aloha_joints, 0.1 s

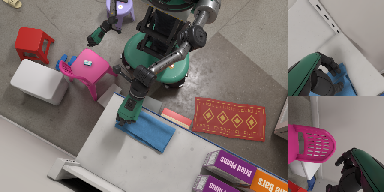R joints -28 36 -17 102 -60 -47 46, 309 -399 578, 21 -76 -61, 96 26 -1, 34, tips 15 13 125, 15 80 126, 7 43 74, -10 40 66, -21 39 60. L joints 111 7 -52 30 49 -80 15, 741 145 1167, 7 0 -100, -100 4 -7, 20, tips 15 -29 125, 24 -64 126, 7 -65 125, -10 -40 66, -21 -39 59. Torso joints 212. Camera 909 293 2189, -25 -11 -96, -47 88 2
[1.944, 0.129, -0.906, 0.531, 0.854, -1.398, 0.261, 0.21, 0.015, -0.029, 0.125, 0.024, -0.064, 0.126, 0.007, -0.065, 0.125, -0.010, -0.040, 0.066, -0.021, -0.039, 0.059, -0.480, 0.627, -0.291, 1.778, -1.044, -0.824, 0.796, 0.35, 0.015, 0.013, 0.125, 0.015, 0.080, 0.126, 0.007, 0.043, 0.074, -0.010, 0.040, 0.066, -0.021, 0.039, 0.060, 0.212]

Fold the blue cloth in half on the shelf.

[1.935, 0.128, -0.904, 0.528, 0.855, -1.388, 0.254, 0.21, 0.015, -0.029, 0.124, 0.024, -0.064, 0.126, 0.007, -0.065, 0.125, -0.010, -0.041, 0.066, -0.021, -0.039, 0.059, -0.480, 0.627, -0.291, 1.778, -1.044, -0.824, 0.796, 0.35, 0.015, 0.013, 0.125, 0.015, 0.081, 0.126, 0.007, 0.043, 0.074, -0.010, 0.040, 0.066, -0.021, 0.039, 0.060, 0.212]
